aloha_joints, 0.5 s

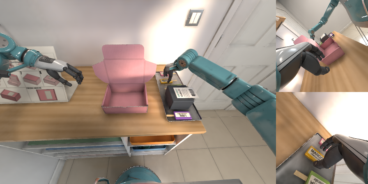R joints 77 36 -64 79 49 -67 36, 664 -228 41, 0 0 -100, 100 7 0, 52, tips 15 14 125, 21 80 125, 4 81 125. L joints 69 56 -37 84 117 -90 -59, 502 282 162, 2 -25 -97, -7 96 -26, 36, tips 15 -21 124, 21 -72 125, 4 -73 125. Torso joints 258. Base. Camera 167 -3 451, 67 -3 -74, -4 -100 0
[1.206, 0.976, -0.654, 1.474, 2.036, -1.565, -1.034, 0.38, 0.015, -0.021, 0.124, 0.021, -0.072, 0.125, 0.004, -0.073, 0.125, 1.344, 0.627, -1.113, 1.373, 0.854, -1.172, 0.622, 0.54, 0.015, 0.014, 0.125, 0.021, 0.080, 0.125, 0.004, 0.081, 0.125, 0.258, 0.000, 0.000, 0.000]

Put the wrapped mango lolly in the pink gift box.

[1.207, 0.975, -0.655, 1.471, 2.036, -1.565, -1.035, 0.38, 0.016, -0.021, 0.124, 0.021, -0.072, 0.125, 0.004, -0.073, 0.126, 1.303, 0.612, -1.121, 1.341, 0.825, -1.120, 0.624, 0.54, 0.015, 0.014, 0.124, 0.021, 0.080, 0.125, 0.004, 0.080, 0.126, 0.258, 0.000, 0.000, 0.000]
